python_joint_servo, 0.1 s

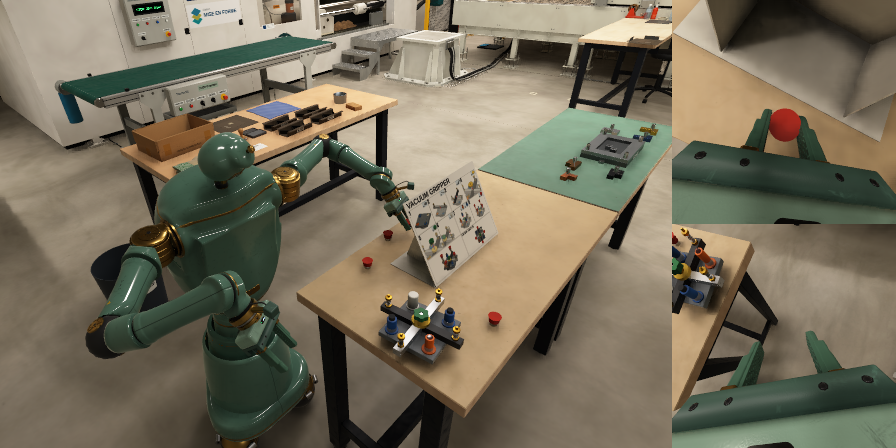R joints 94 48 -63 103 -131 95 -9, 600 -198 196, 48 30 -82, 53 -85 0, 60. L joints 91 116 -94 117 -118 50 9, 377 591 54, 56 14 -82, 25 -97 0, 34. Torso joints 257. Base. Camera 1145 -553 953, -60 59 -55, 72 69 -5
right.servo_j([1.644, 0.842, -1.106, 1.793, -2.284, 1.660, -0.148])
right.gripper.move(0.060)
left.servo_j([1.596, 2.026, -1.641, 2.034, -2.052, 0.872, 0.153])
left.gripper.move(0.034)
torso.move(0.257)
base.move(0.000, 0.000, 0.000)

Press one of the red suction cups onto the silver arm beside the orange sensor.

left.servo_j([1.596, 2.027, -1.636, 2.034, -2.049, 0.875, 0.150])
left.gripper.move(0.025)
